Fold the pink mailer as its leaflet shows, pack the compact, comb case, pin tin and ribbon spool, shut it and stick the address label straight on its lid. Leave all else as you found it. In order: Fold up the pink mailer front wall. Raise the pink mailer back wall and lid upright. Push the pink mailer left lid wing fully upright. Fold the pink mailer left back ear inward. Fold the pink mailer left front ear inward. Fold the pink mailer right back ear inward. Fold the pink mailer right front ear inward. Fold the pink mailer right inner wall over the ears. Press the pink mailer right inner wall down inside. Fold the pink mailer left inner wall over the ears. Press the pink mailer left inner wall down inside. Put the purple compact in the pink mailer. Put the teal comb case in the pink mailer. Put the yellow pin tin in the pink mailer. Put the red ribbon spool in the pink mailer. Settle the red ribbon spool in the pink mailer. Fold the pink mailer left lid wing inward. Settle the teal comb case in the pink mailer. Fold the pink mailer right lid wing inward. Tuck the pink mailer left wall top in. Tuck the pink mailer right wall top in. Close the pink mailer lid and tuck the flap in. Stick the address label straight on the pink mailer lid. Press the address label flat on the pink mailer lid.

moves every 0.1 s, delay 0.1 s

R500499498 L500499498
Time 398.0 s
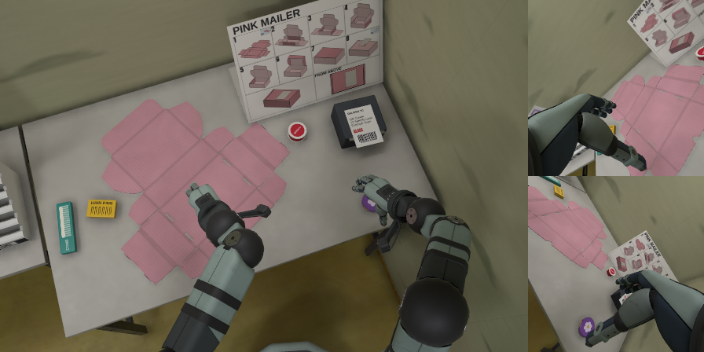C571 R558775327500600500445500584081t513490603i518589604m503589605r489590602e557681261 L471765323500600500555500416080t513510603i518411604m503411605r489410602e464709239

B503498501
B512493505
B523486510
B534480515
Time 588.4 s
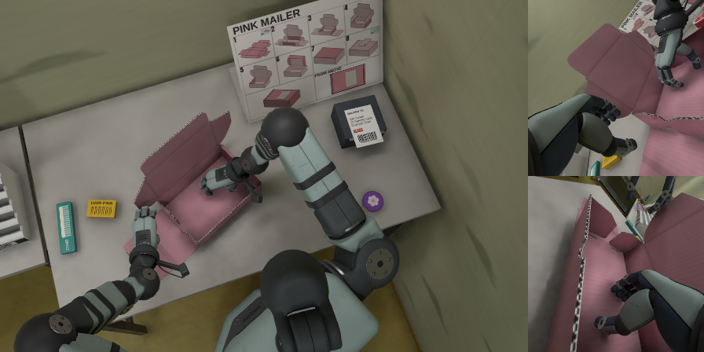C571 R470832354500600501400500491046t513509604i518566605m504568605r489569602e509720347 L432807323494593537515538409044t513489605i518431606m503432605r490431602e413712253

R502511500t500502501
Rm500502501
Ri500505501
Rt501504501i500506501m499502501
Ri500507500
Rt501504500 L497500503
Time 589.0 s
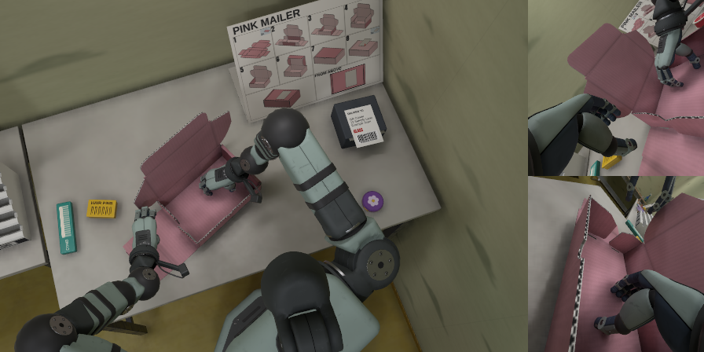C571 R469832354500600500400500491046t512508605i518565605m503568605r489569602e509720347 L432807323494593537515538409044t513489605i518431606m503432605r490431602e413713253

R503511500t501504500i500508500 L493500508
R503510500 L490500511
R503509500t501505500 L489500512
L489499512
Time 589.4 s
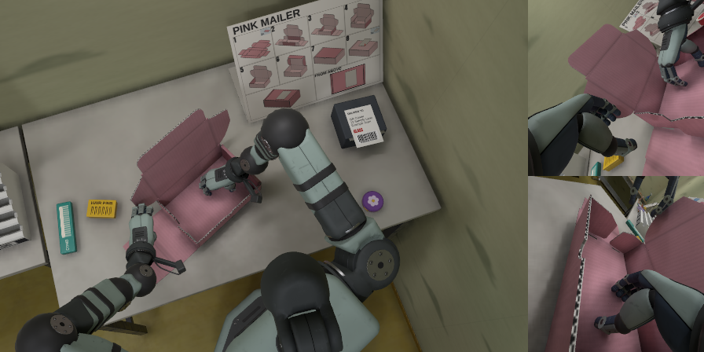C571 R470832354500600500400500491047t512509605i517568605m503569605r489569602e509720347 L428807326494593537515538409044t513489605i518431606m503432605r490432602e413713254

L490498513
Rt501505500 L491498513
Rm500501501 L490499513r500498500
L490500512
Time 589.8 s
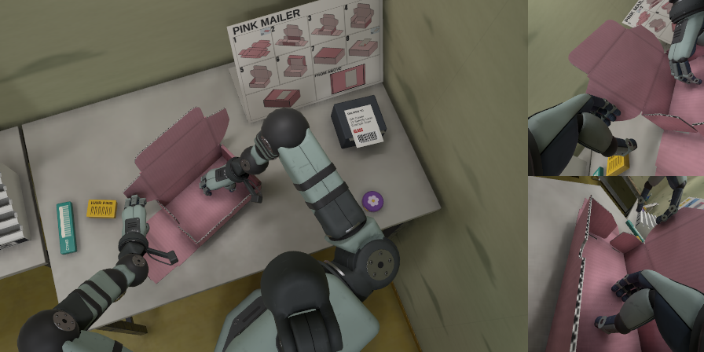C571 R470832354500600500400500491047t512509605i518569605m503569605r489569602e509720347 L424806331494593537515538409044t513489605i518431606m503432605r490433602e414713256

L490500512
Ri500503500m500500501 L491500509r499498501
L495500505r499499500
Rt500505500i500499500m500499500 Lm500497501r500501500
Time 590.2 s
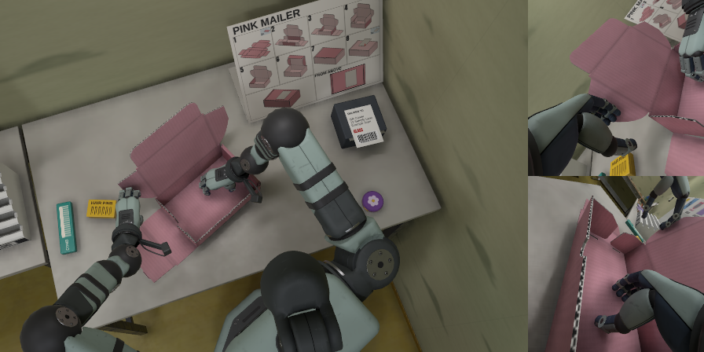C571 R469832354500600501400500491049t513510605i518572605m503570605r489569602e509720347 L420806336494593537515538408043t513489605i518431606m504434605r489430602e414714257

Rt500509499i500495500m500498500 Lm499497501
Rt500512499i500493500m500497500
Lm499497501
hold
Rt500509499 L503499495498500500500m500497500
Rt500506500i500496500 L509498485496502499500m500497500
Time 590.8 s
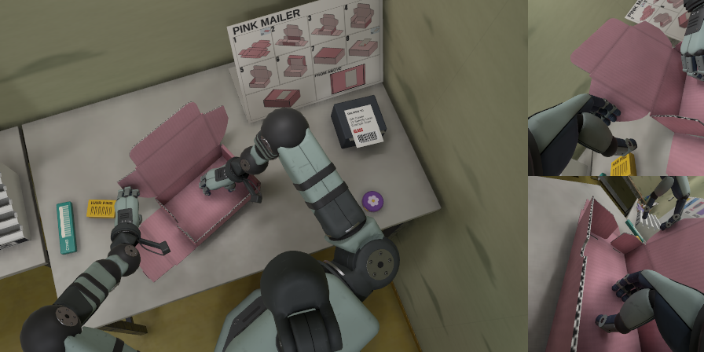C571 R469832354500600500400500491045t513512604i517570605m503569605r489569602e509720347 L421806335494593536515537408044t513489605i518431606m503432606r490431602e414713256

Rt500504500i500497500 L512498477494505499500
Rt500503500i500498500m500499500 L510500473493506499500
Rt500502500 L504504473492508500500m500501500
Rt500501500i500499500 L498509473490509501500
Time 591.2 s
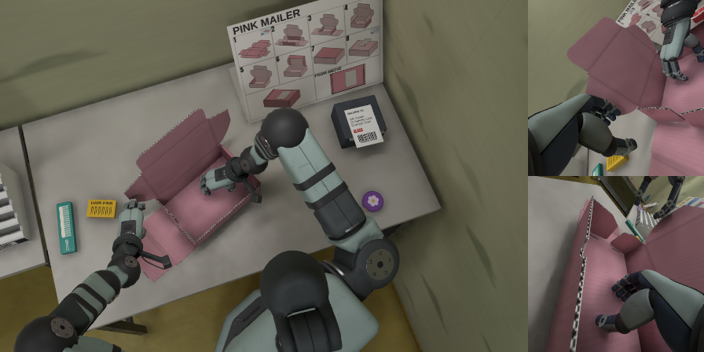C571 R469832354500600500400500491045t512511604i517570605m503568605r489569602e509720347 L424806324497596528507528404045t513489605i518431606m503430606r490432602e414709250

L495510472489510501500
L494509471489511500500
Rt500501500 L494512474490511501500
Rm500501500 L493519479491511502500
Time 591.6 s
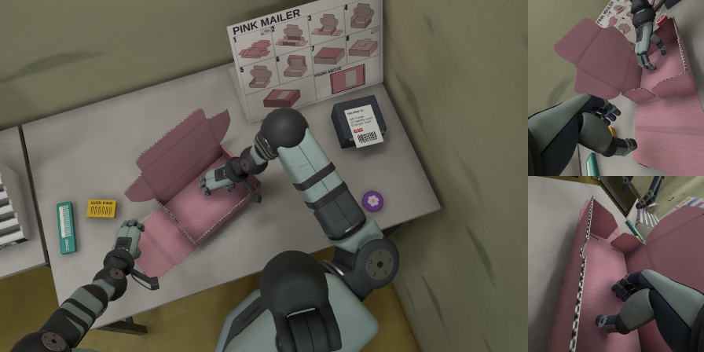C571 R469832354500600500400500491045t512511604i517570605m503568605r489569602e509720347 L422811311499599513491513401045t513489605i518431606m503431606r490432602e413707245

Rt500500501 L493524483492510502500
L494525484492509502500e493513504
L495526484492509502500
L494527486492510502500
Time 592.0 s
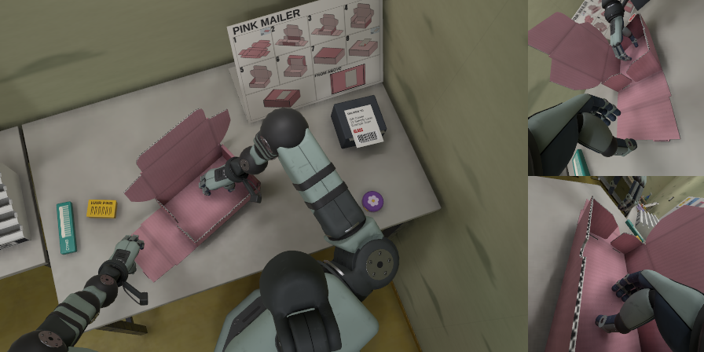C571 R469832354500600500400500491045t512511605i517570605m503568605r489569602e509720347 L419820304497600503479502402045t513489605i518431606m503431606r490432602e411711246

L496521490493508502500
Rt500501500 L499511495
hold
Rm500499500
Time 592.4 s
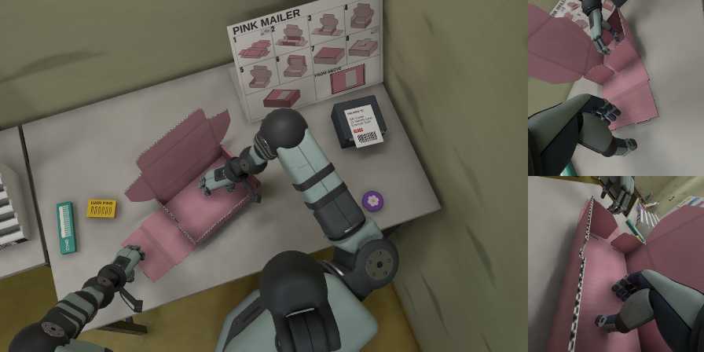C571 R469832354500600500400500491046t512511605i517570605m503569605r489569602e509720347 L417828300495600496470494405045t513489605i518431606m503431606r490432602e410715250

hold
L500499501
Lt500501500m500501499
Lt500503500i500497500m500505498r500501500
Lt500509501i498490501m500516490r500513495
Lt500516500i497486500m501526476r501529481
Lt500517498i496486498m502525465r502530465
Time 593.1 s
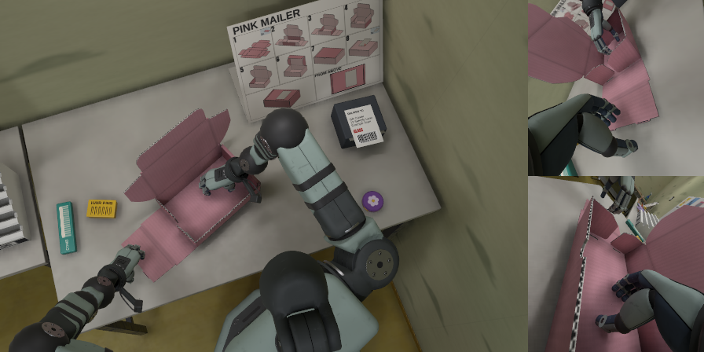C571 R469832354500600500400500491045t512511604i517570605m503568605r489569602e509720347 L417827301495600496470495405049t513495606i517424607m503444599r490441599e410715250

Lt500512497i497490497m501513471r502519461
Li498494498m501505483r501506474
Lt500503499m500501493
hold
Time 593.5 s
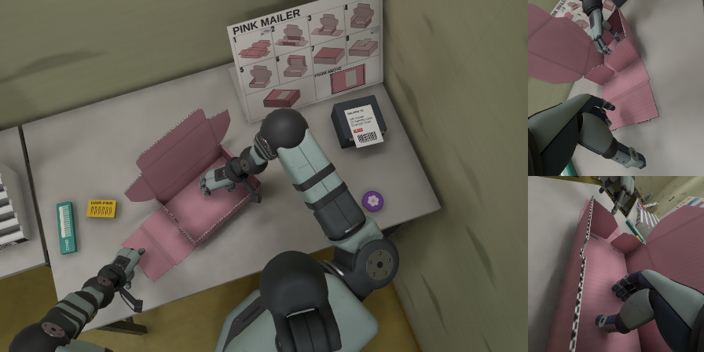C571 R469832354500600500400500491045t512511604i517570605m503568605r489569602e509720347 L417827301495600496470495405060t513510603i513411604m505463565r492466557e410715250

Lr500500499
Rt501500500
L501501501t500492501i500508501
L502502502t500489498i500511497
R504509500 L502504503t500487492i500512492
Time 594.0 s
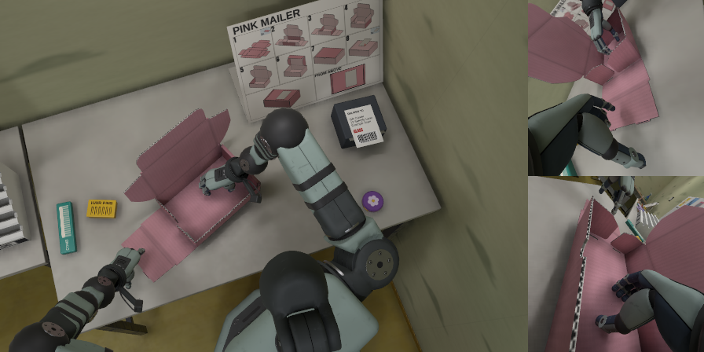C571 R469832354500600500400500491045t512511604i517570605m503568605r489569602e509720347 L417828301495600496470495405049t513503604i513419604m505463563r492466556e410716250

L502505503t500489488i500510488
L502505503t500489490i500509491
L502504503t500490494i500509495
L502504503500501500500t500497500i500502500m500500499
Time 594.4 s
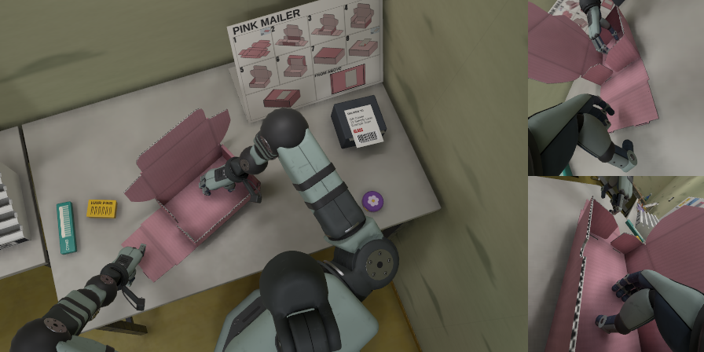C571 R469832354500600500400500491045t513511604i517570605m503568605r489569602e509720347 L418830302495600496470494405028t513489592i513433592m505463563r492466556e410717252

L502504502t500499499i500501499
L502504501t500497499i500503499
Lt500493498i501507498r500500499
L501500501t501489497i502512496m500500497r500500497
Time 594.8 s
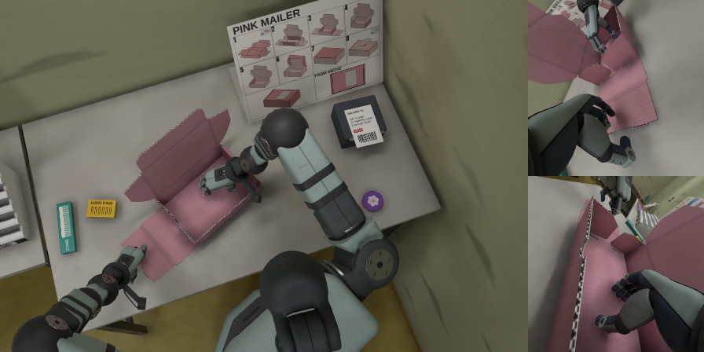C571 R469832354500600500400500491045t513511604i517570605m503568605r489569602e509720347 L418832302495600496469495405022t513485591i514437591m505463562r492466555e409719253

Lt500501500i500500501m500500501r500499500
Lt500503501i499496502m500500501r500500501
hold
Lt500502500i502502502
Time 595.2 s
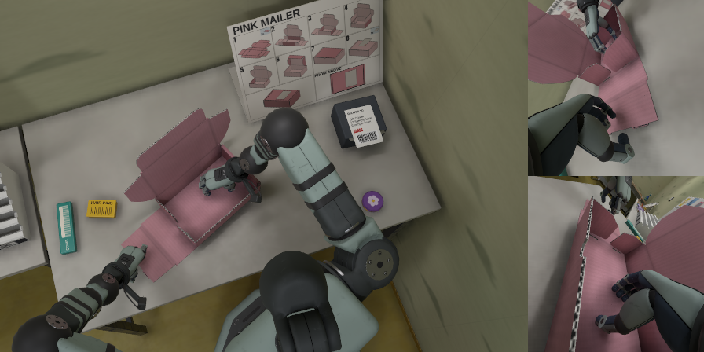C571 R469832354500600500400500491045t513511604i517570605m503568605r489569602e509720347 L418831303495600496469495405021t513484591i514437592m505463562r492466555e409719253

Li503505503
Li503509497
Li503509496
Li502509496
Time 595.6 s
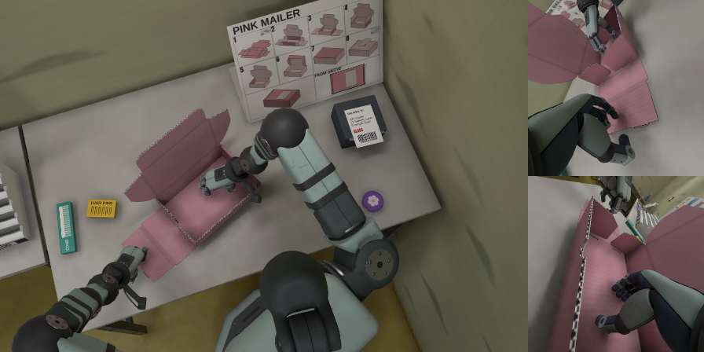C571 R469832354500600500400500491045t513511604i517570605m503568605r489569602e509720347 L418831303495600496469495405017t513485590i517446590m505463562r492466555e409719253

Li501508495
Li500508495
Li500507494
Li499507494
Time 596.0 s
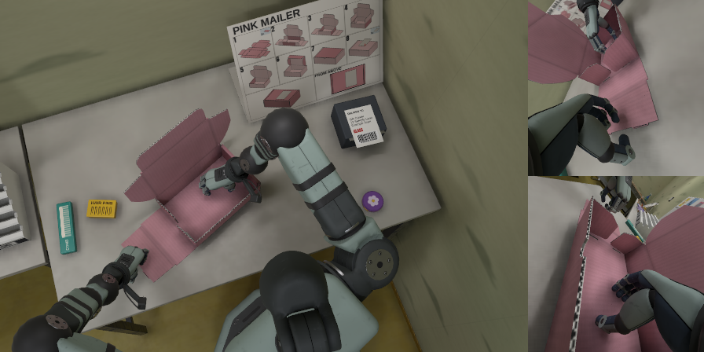C571 R469832354500600500400500491045t513511604i517570605m503568605r489569602e509720347 L418831303495600496469495405012t513485590i518456585m505463562r492466555e409719253

Li499506494
Li499506495
Li499505496
Li500505496
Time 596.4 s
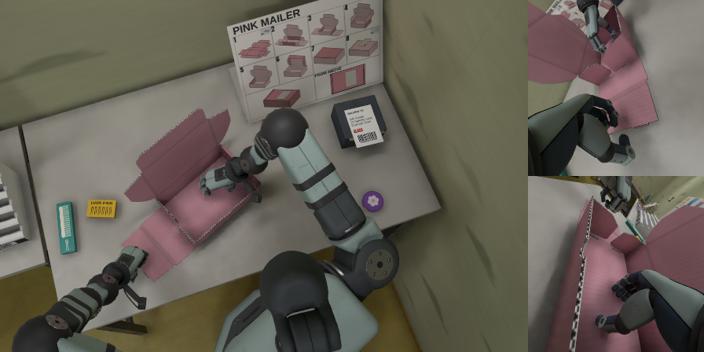C571 R469832354500600500400500491045t513511604i517570605m503568605r489569602e509720347 L418831303495600496469495405008t513485590i517464578m505463562r492466555e409719253

Li500505496
Li500505496
Li499505496
L501500501i499505496
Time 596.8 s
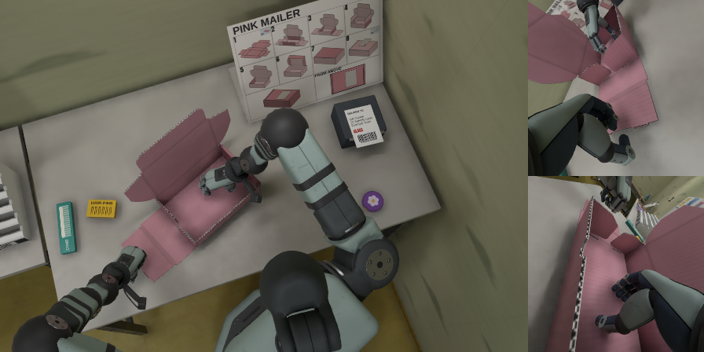C571 R469832354500600500400500491045t513511604i517570605m503568605r489569602e509720347 L418831303495600496469495405005t513485590i517470573m505463562r492466555e409719253

hold
hold
L499503503
L498505505
L498506506
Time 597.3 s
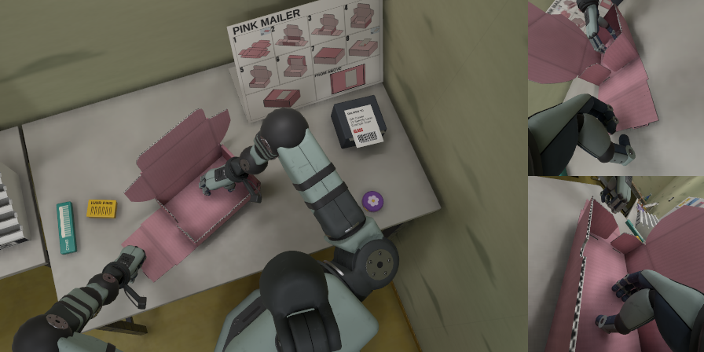C571 R469832354500600500400500491045t513511604i517570605m503568605r489569602e509720347 L418832303495600496469495405004t513485590i516474570m505463562r492466555e409720254

L498506506500501500500
L497506506
L497506507
L497506507
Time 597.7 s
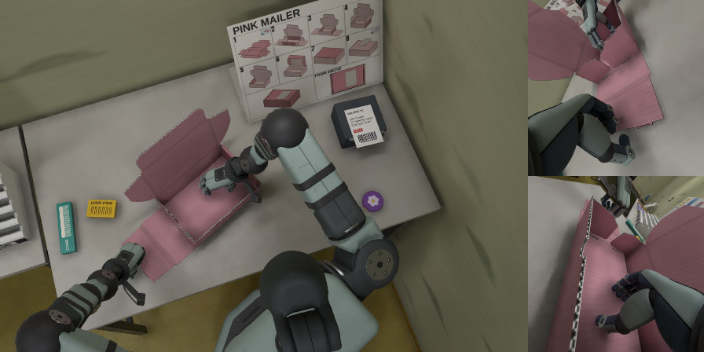C571 R469832354500600500400500491045t513511604i517570605m503568605r489569602e509720347 L417835306495600496468495405004t513485590i516474570m505463562r492466555e409723256

L498505505500501500500
L499503503
L501501502
hold
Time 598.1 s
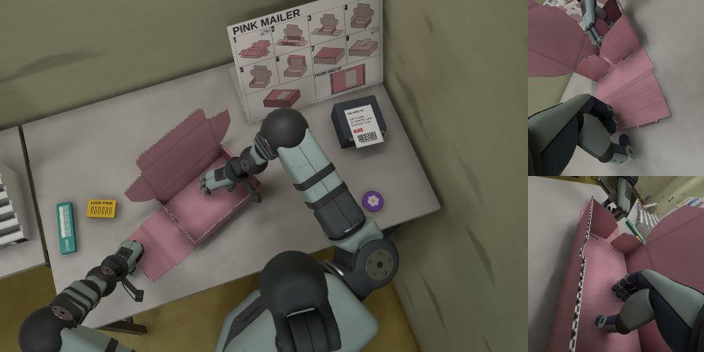C571 R469832354500600500400500491045t513511604i517570605m503568605r489569602e509720347 L416837308495600496468495406004t513485590i516474570m505463562r492466555e409725257

hold
hold
L500501500
hold
L501502500
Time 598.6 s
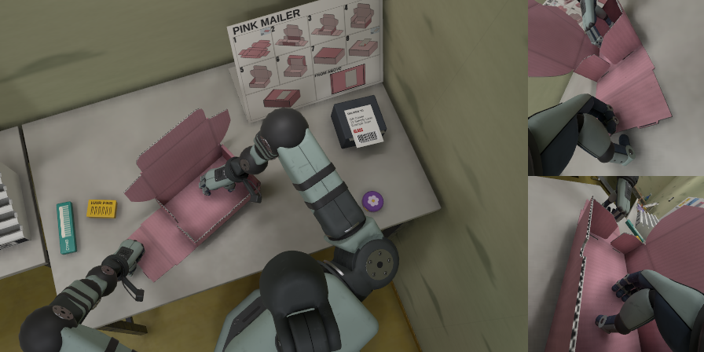C571 R469832354500600500400500491045t513511604i517570605m503568605r489569602e509720347 L416837308495600496468495406004t513485590i516474570m505463562r492466555e409725257

L501502500
hold
R504510500
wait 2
L501502501
L502502502
L503501502
